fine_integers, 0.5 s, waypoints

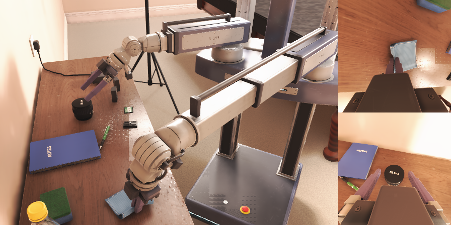R 521 -537 101, 62 -48 -63, -62 -79 0, 80. L 815 -119 25, -12 -30 -95, -36 -88 32, 3. Camera 1232 209 643, -73 -41 -54, -49 87 0
52077,-53703,10142,24631,-8481,11818,7981,81530,-11921,2491,27670,-5476,-833,343

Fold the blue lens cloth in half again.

52081,-53726,10139,24637,-8483,11818,7981,82118,-10604,1810,28785,-5652,-562,373
